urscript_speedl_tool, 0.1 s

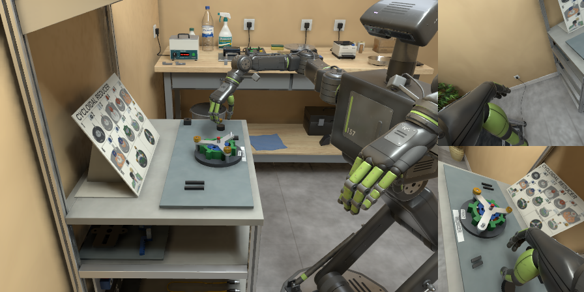R 20 526 1247, 1 100 0, -78 1 -63, 42, tips 15 18 124, 24 76 125, 6 75 125, -10 40 66, -21 39 60. L 278 356 508, 0 100 0, 94 -1 34, 96, tips 15 12 123, 21 -106 124, 4 -106 125, -13 -107 122, -28 -104 102. Base. Camera 618, 0 46 89, 100 -1 0

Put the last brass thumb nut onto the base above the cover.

speedl(in_tool([-0.190, -0.136, 0.059, -0.01, -0.02, -0.04]), a=5) # right
rq_move(143) # right
set_thumb([0.000, 0.000, 0.000]) # right
set_index([0.000, 0.000, 0.000]) # right
set_middle([0.000, 0.000, 0.000]) # right
set_ring([0.000, 0.000, 0.000]) # right
set_little([0.000, 0.000, 0.000]) # right
speedl(in_tool([0.000, 0.000, 0.000, 0.00, 0.00, 0.00]), a=5) # left
rq_move(0) # left
set_thumb([0.000, 0.000, 0.000]) # left
set_index([0.000, 0.000, 0.000]) # left
set_middle([0.000, 0.000, 0.000]) # left
set_ring([0.000, 0.000, 0.000]) # left
set_little([0.000, 0.000, 0.000]) # left
set_base([0.000, 0.000, 0.00])
